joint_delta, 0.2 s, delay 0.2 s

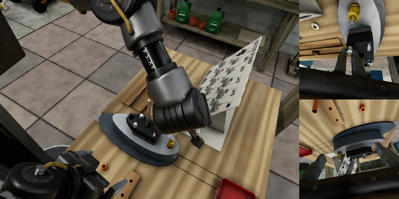R joints 60 22 -59 116 -81 -24 94, 465 -8 992, 17 56 -81, -96 29 0, 110. L joints 98 -7 -148 58 -72 48 -75, 551 199 949, -37 30 -88, -63 -78 0, 12. Torso joints 803. Base. Camera 602 -128 1468, -18 61 -77, 94 34 5

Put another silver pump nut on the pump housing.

R500500500498500501498500 L495496496490496499484514 B500500500
